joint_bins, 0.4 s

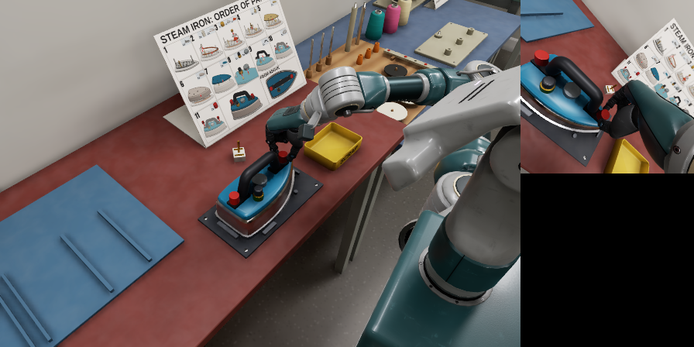R joints 93 84 -78 137 -108 78 -129, 422 -246 105, 0 -3 -100, 100 6 0, 8, tips 15 30 124, 16 61 126, 6 45 62, -10 42 56, -22 41 51. Torso joints 554. Base. Camera 113 308 707, 38 -57 -72, -83 -56 0

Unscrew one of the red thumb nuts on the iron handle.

127 130 129 124 136 119 106 0 127 124 129 127 132 130 128 127 130 128 128 129 128 128 129 128 128 128 128
